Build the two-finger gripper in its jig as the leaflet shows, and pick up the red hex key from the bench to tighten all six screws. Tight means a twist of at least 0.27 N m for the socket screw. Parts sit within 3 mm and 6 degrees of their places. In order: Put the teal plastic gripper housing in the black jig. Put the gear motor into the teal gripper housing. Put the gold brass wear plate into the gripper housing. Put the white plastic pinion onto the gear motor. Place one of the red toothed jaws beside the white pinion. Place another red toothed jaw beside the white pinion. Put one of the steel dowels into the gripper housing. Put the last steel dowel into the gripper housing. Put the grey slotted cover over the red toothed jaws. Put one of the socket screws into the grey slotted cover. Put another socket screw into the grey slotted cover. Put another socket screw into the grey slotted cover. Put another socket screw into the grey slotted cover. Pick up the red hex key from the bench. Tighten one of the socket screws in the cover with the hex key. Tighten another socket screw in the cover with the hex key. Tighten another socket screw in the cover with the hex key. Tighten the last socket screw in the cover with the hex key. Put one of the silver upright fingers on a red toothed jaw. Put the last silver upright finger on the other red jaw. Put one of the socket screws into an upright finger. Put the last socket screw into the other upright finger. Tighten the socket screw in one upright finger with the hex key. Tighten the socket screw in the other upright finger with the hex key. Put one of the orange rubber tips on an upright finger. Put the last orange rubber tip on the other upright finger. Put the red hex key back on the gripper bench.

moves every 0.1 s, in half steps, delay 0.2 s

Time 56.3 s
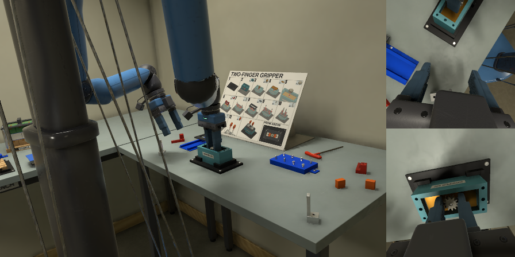C517 R508598518500600500560500420026e499528440 L473584538535591479447500415070e411529482

hold
hold
R500516500
R500518500
R500520500
R500524500
R500526500
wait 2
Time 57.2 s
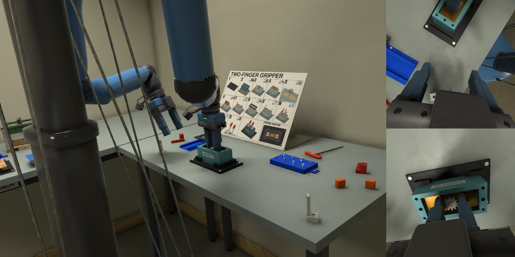C517 R508598518500600500560500420026e499527440 L473583537535591479447500415070e411529482

R500522500
R500518500
R500514500
R500510500
R500506500
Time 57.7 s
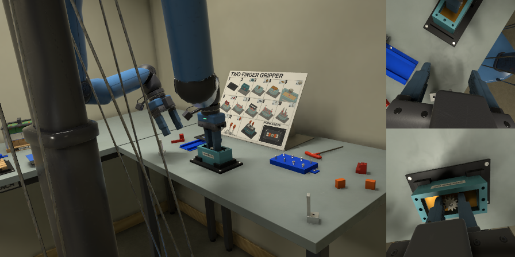C517 R508598518500600500560500420026e499528440 L473584537535591479447500415070e411529482

R500502500
R500498500
R500494500
hold
